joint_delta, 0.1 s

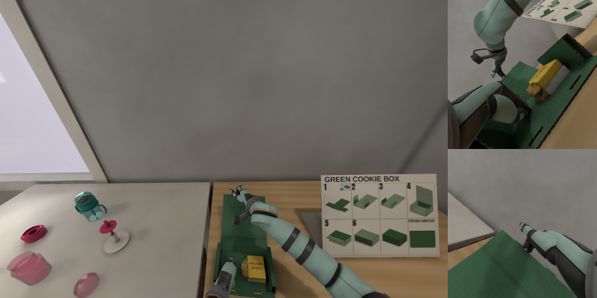R joints 49 19 -42 84 19 -54 68, 625 8 860, 37 28 -88, 88 18 43, 0, tips 54 80 67, 19 68 89, 5 72 92. L joints 22 26 -64 114 -18 -77 94, 406 20 771, 50 -11 -86, -84 18 -51, 0, tips 11 -42 102, 18 -40 105, 3 -42 104. Torso joints 231. Base. Camera 158 11 1382, 87 11 -48, 12 -99 -2

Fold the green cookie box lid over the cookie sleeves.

R504497485469487529505500t500500500i500500500m500483496 L504501500486501509503501t502502501i499504498m500499501 T499 B500500500
